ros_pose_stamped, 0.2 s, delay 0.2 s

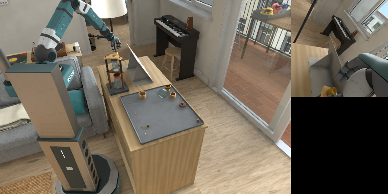R 637 -278 359, 4 -2 -100, 89 -45 5, 37, tips 15 21 125, 21 72 125, 4 73 126. Base. Camera -968 -638 1094, 79 6 -62, 5 -100 -4
pose: {position: {x: 0.6371, y: -0.2775, z: 0.3591}, orientation: {x: 0.852, y: 0.523, z: 0.012, w: 0.021}}
gripper: {position: 0.0365}
thumb: {thumb_x: 0.0150, thumb_y: 0.0210, thumb_z: 0.1246}
index: {index_x: 0.0208, index_y: 0.0724, index_z: 0.1248}
middle: {middle_x: 0.0040, middle_y: 0.0726, middle_z: 0.1257}
base: {forward: 0.0000, left: 0.0000, turn_left: 0.000}

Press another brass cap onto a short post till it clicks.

pose: {position: {x: 0.6299, y: -0.2812, z: 0.4021}, orientation: {x: 0.856, y: 0.516, z: 0.012, w: 0.022}}
gripper: {position: 0.0368}
thumb: {thumb_x: 0.0149, thumb_y: 0.0208, thumb_z: 0.1246}
index: {index_x: 0.0211, index_y: 0.0728, index_z: 0.1249}
middle: {middle_x: 0.0041, middle_y: 0.0726, middle_z: 0.1257}
